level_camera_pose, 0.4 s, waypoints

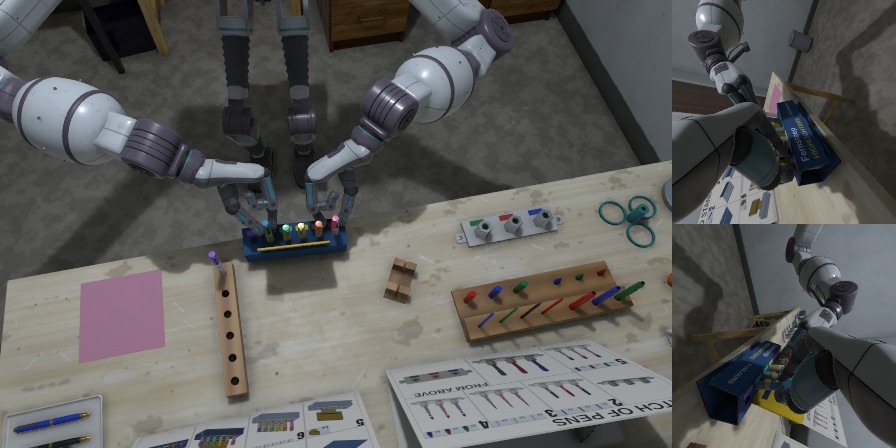R -135 864 425, 39 69 -60, 88 -9 47, 0, tips 22 42 153, 24 70 155, 9 56 78. L -3 891 450, 4 76 -65, 99 4 11, 8, tips 22 -38 154, 23 -78 155, 9 -54 93. Base. Camera 987, 1 90 44, 100 -1 0
R466716356539569440588491547000t500500500i500500500m500500500 L499723363504576435599504511008t500500500i500500500m500500500 B500500500

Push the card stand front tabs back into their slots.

R466716356539570440588491547000t506525491i505475489 L499725363505576435599504512008
